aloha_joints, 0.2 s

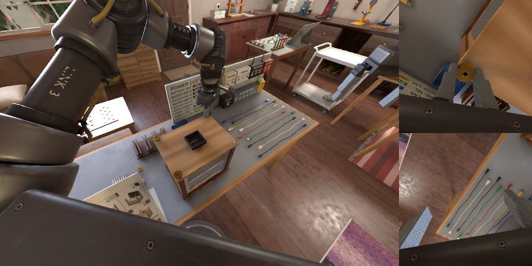R joints 142 33 -132 89 -84 41 132, 521 -360 1232, 0 0 -100, 0 100 0, 110. L joints 118 0 -130 79 -56 34 -122, 590 74 1041, 0 0 -100, -93 38 0, 24. Torso joints 763. Base. Head 12 50. Camera 127 16 1454, 63 13 -77, 21 -98 0
[2.051, 0.002, -2.261, 1.384, -0.971, 0.590, -2.136, 0.22, 2.481, 0.579, -2.297, 1.553, -1.473, 0.724, 2.301, 1.00, 0.763, 0.000, 0.000, 0.000, 0.207, 0.874]

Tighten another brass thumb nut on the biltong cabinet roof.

[2.055, -0.002, -2.266, 1.388, -0.961, 0.594, -2.402, 0.35, 2.482, 0.583, -2.297, 1.557, -1.473, 0.722, 2.302, 1.00, 0.763, 0.000, 0.000, -0.001, 0.206, 0.874]
